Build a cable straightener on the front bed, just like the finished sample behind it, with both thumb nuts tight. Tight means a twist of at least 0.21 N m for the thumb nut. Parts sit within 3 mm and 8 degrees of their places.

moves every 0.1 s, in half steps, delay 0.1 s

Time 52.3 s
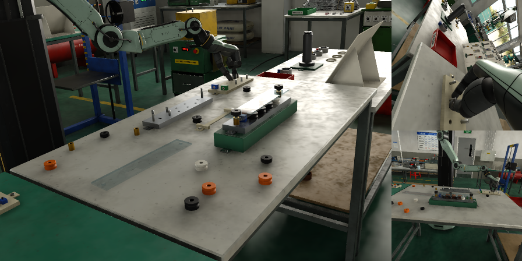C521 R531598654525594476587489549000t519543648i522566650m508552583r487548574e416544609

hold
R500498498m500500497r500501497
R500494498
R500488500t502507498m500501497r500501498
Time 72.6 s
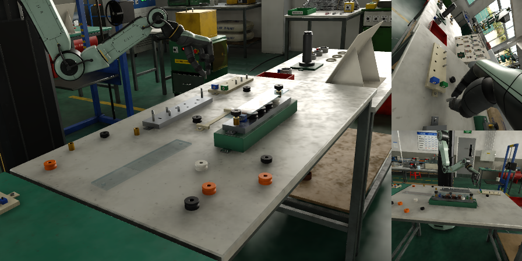C521 R502581608527594477586487549000t520544648i523565650m508554576r486552567e385562585

R449500423
R449500423
R449502421
R451502421500502502500
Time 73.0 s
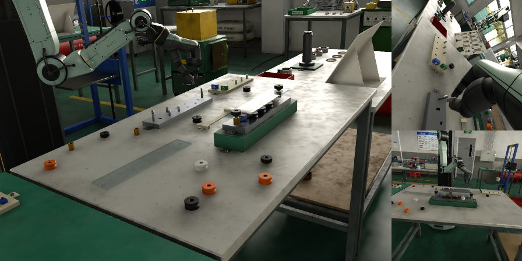C521 R491581591527594477586487549000t520544648i523565650m508554576r486552567e373564581

R455504425
R461516438
R468528451
R478532462
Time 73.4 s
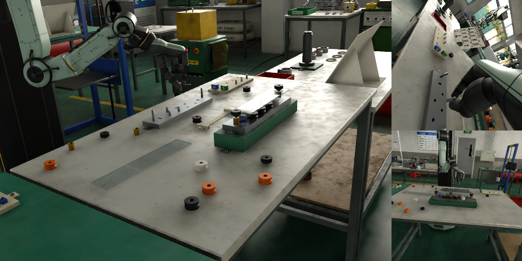C521 R480583575526594478587487548000t520544648i523565650m508554576r486552567e363565580

R483532472
R490530485
R496526496
R500518500
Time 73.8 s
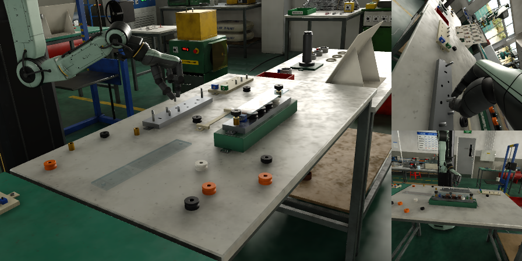C521 R476590569526594478587488548000t520544648i523565650m508554576r486552567e357565581

R502512500
R500508500
hold
hold
